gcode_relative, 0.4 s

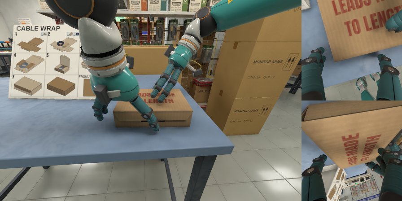R 498 -202 924, 7 59 -80, -89 40 22, 125, tips 0 -72 146, 12 71 146, -12 70 146. L 434 -85 892, 29 -19 -94, -67 -74 -6, 126, tips 0 75 146, 12 -74 147, -12 -74 147. Base. Head -25 27. Camera 192 -39 1067, 81 -38 -46, -42 -91 0

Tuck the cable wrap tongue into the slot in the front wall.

T1 G91 G1 X-7.9 Y-33.8 Z55.5 A-0.2 B-0.6 C-0.1 S124.7
T2 G91 G1 X-43.8 Y31.8 Z62.6 A-1.9 B-2.2 C-1.2 S126.1
